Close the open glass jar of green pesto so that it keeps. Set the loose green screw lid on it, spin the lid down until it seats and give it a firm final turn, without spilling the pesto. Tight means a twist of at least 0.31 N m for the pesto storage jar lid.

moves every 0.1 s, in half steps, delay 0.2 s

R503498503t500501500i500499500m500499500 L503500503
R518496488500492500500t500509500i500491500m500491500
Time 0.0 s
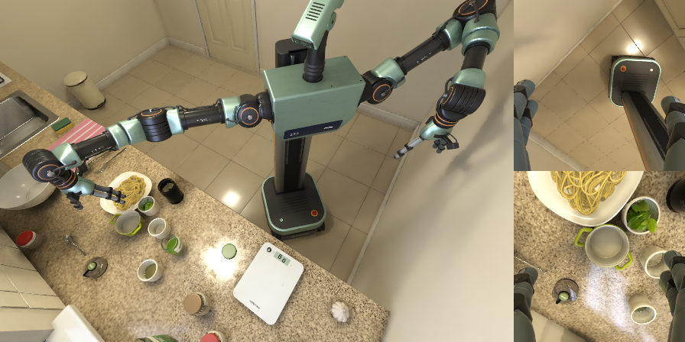C557 R350676335500600500598500518126t500425646i512574647m488574647e404639389 L631675374500600500402500482126t500575645i512426647m488426647e662601446

R542494463500482500500t500512500i500488500m500488500
R562496450500474500500t500511500i500489500m500489500 L501498502
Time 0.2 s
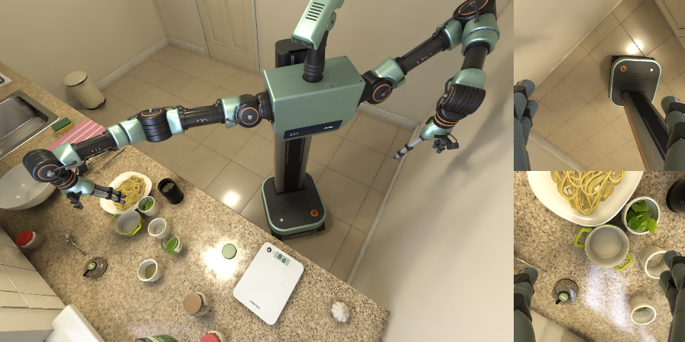C557 R350676335500600500598500519126t500426646i512573647m488573647e404639389 L631675374500600500402500482126t500575645i512426647m488426647e663601446

R574498445500470500500t500508499i500490499m500490499
R578504447499468498500t500507500i500489500m500489500
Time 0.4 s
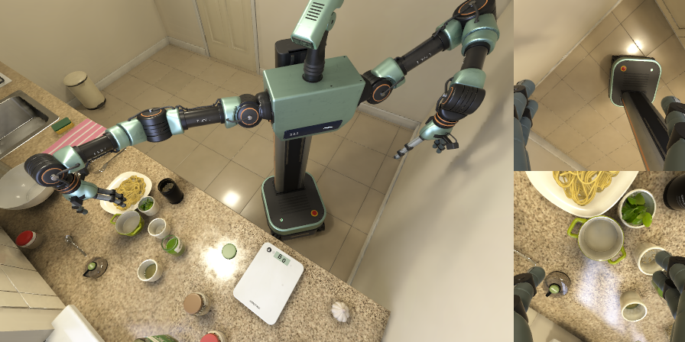C557 R357676329500600500595500530109t500436646i512562647m488562647e404639389 L631675374500600500402500482126t500575645i512426647m488426647e662601446

R577508453499468498500t500506500i500490500m500490500
R580510458499470498500t500506500i500495500m500495500
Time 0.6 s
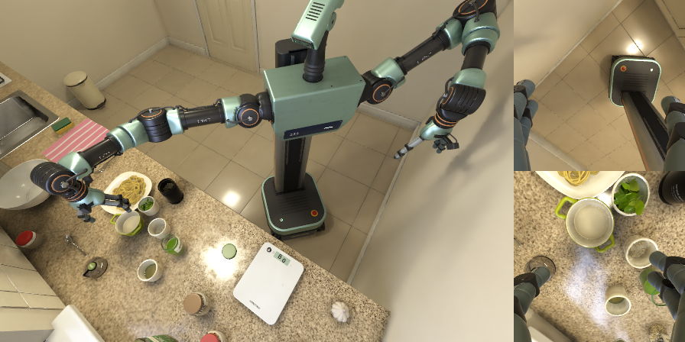C557 R364676324500600501592500538101t500440646i512558647m488558647e404639389 L631675374500600500402500482126t500575645i512426647m488426647e662600446

R579514464497472500500t500505500i500501500m500501500
R556512477499480498500t500505501i500493500m500493500
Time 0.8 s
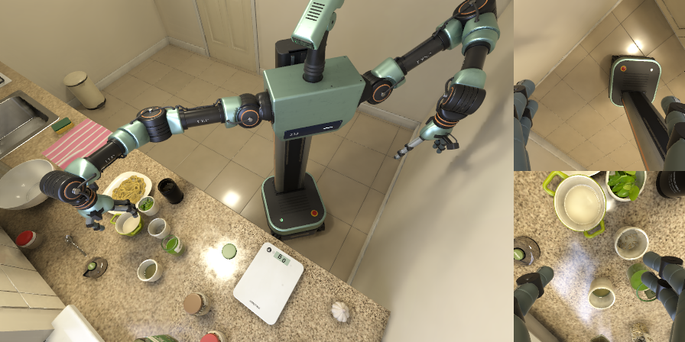C557 R372678319500600501587500549091t500443646i512552647m488552647e404638389 L631675374500600500402500482126t500575645i512426647m488426647e662600446

R525504490t500500499i500499500m500499500
Rt500502500i500498500m500498500
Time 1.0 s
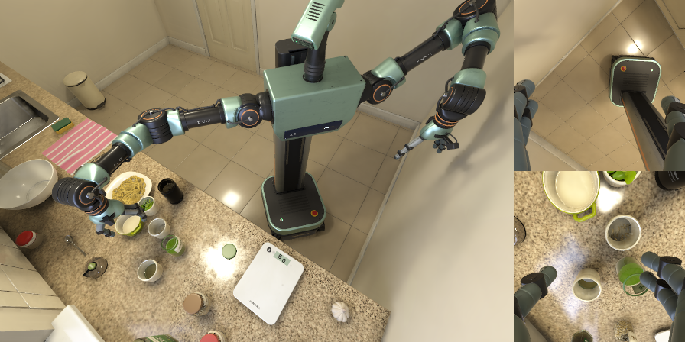C557 R381680315500600500582500558088t500446646i512552647m488552647e404640388 L631675374500600500402500482126t500575645i512426647m488426647e662601446

R501496504t500515499i500490500m500490500
Rt500502500i500501500m500501500
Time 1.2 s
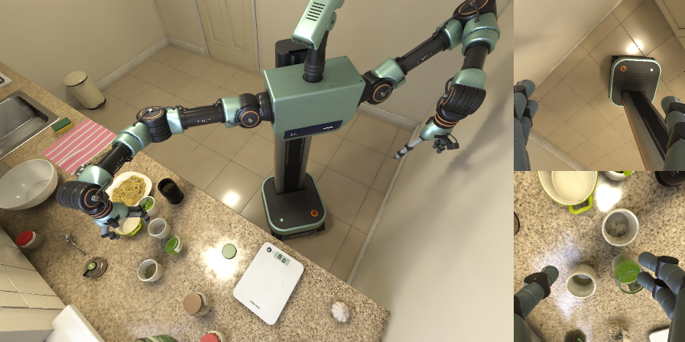C557 R382680314500600501581499559085t500447646i512549647m488549647e404637389 L631675374500600500402500482126t500575645i512426647m488426647e662601446

hold
hold
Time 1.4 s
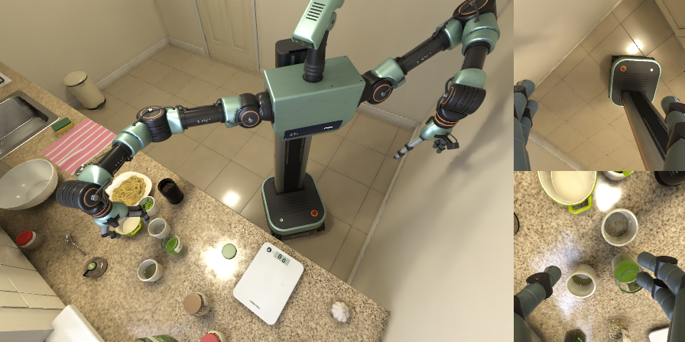C557 R382680314501600500581499559071t500456646i512544647m488544647e404638389 L631675374500600500402500482126t500575645i512426647m488426647e662601446

hold
hold
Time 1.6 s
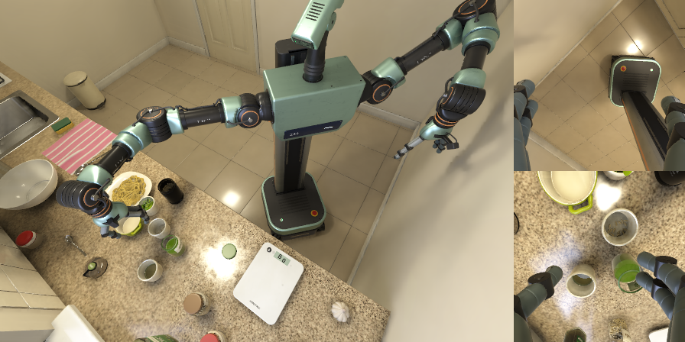C557 R382680314501600500581499559080t500451646i512548647m488548647e404638388 L631675374500600500402500482126t500575645i512426647m488426647e662601446

R501490502t500499500e500496500 L501492504e503496500
R501480502e500486500 L501482504e503486500
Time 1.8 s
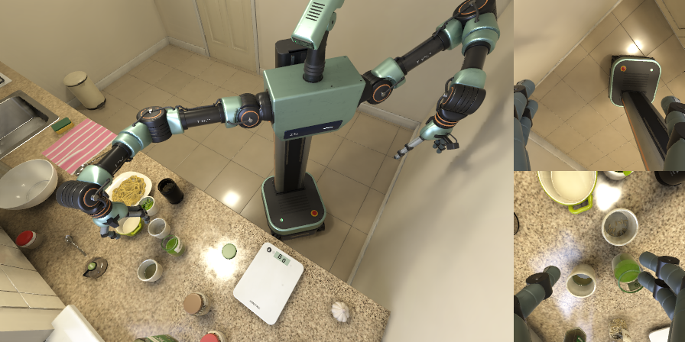C557 R382680314501600500581499559083t500450646i512549647m488549647e404638388 L631675374500600500402500482126t500575645i512426647m488426647e662601446

R501470504e500474500 L501472502e500474500
R501462504e500464500 L501464502e497462500
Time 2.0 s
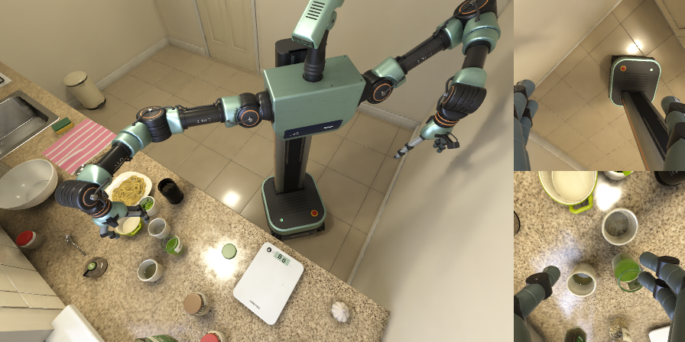C557 R382679314501600500581500559083t500449646i512549647m488549647e404637388 L631674374500600500402500482126t500575645i512426647m488426647e662600446

R501452502e501448502 L501454502e494452502
R501444502e503434500 L503446503e488444504
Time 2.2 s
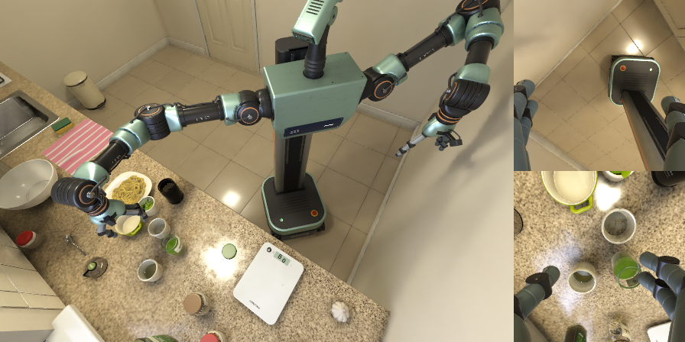C557 R382674314501600500581500559083t500449646i512549647m488549647e404632389 L631669374500600500402500482126t500575645i512426647m488426647e662595446

R500448503e503444500 L503450503e493450503
R503456503e500458500 L500458503e500458500
